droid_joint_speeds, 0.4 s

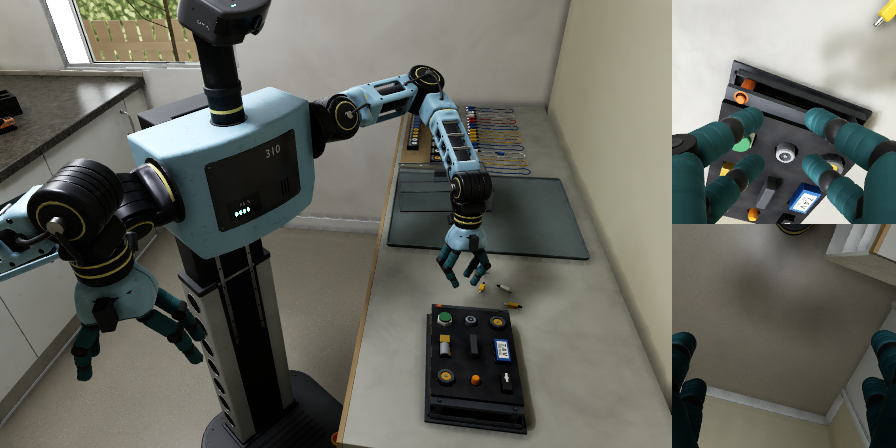R joints 145 84 -112 124 114 -113 -11, 329 -334 419, 0 0 -100, 57 82 0, 112, tips 19 -66 131, 19 66 131, -19 66 131, -19 -66 131. L joints 24 91 -48 122 -99 59 89, 369 340 129, 11 -15 -98, 55 83 -7, 26, tips 19 21 131, 19 -21 131, -19 -22 131, -19 21 131. Torso joints 781. Base. Camera 800 -414 881, -61 54 -58, 69 72 -5

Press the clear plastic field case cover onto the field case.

[0.00, 0.00, 0.00, 0.00, 0.00, 0.00, 0.00, 0.00, 0.000, 0.000, 0.000, 0.000, 0.000, 0.000, 0.000, 0.000, 0.000, 0.000, 0.000, 0.000, 0.11, 0.60, -0.43, -0.16, 0.58, -0.37, -0.27, 0.77, 0.000, 0.000, 0.000, 0.000, 0.000, 0.000, 0.000, 0.000, 0.000, 0.000, 0.000, 0.000, -0.001, 0.000, 0.000, 0.000]
